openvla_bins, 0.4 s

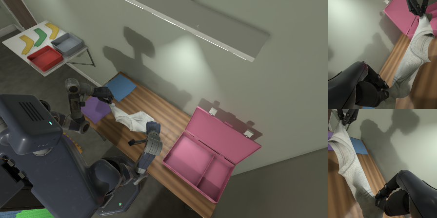R -79 132 943, -6 34 94, -4 -94 34, 0, tips 16 40 125, 22 50 126, 8 49 126, -13 47 121, -27 49 109. L -346 -46 1025, 10 45 89, -96 27 -3, 0, tips 15 -39 125, 22 -51 126, 2 -48 125, -13 -47 122, -27 -49 109. Base. Camera 1161, 6 -49 -87

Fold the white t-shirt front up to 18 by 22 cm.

129 107 82 138 120 118 0 128 128 128 128 128 128 128 128 128 128 128 128 128 128 128 129 105 82 130 143 134 1 128 128 128 128 128 128 128 128 128 128 128 128 128 128 128 128 128 128
